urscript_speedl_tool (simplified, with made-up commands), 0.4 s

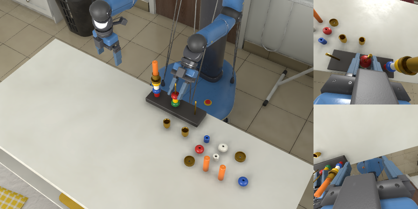R -235 1011 1066, 0 100 0, -74 0 67, 94. L 30 1124 947, -40 71 -58, -82 0 57, 35. Camera 1217, -3 78 62, 100 4 0

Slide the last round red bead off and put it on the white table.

right: speedl(in_tool([0.000, 0.000, 0.000, 0.00, 0.00, 0.00]), a=5)
right: rq_move(0)
left: speedl(in_tool([0.039, 0.001, -0.044, 0.00, 0.00, 0.00]), a=5)
left: rq_move(168)
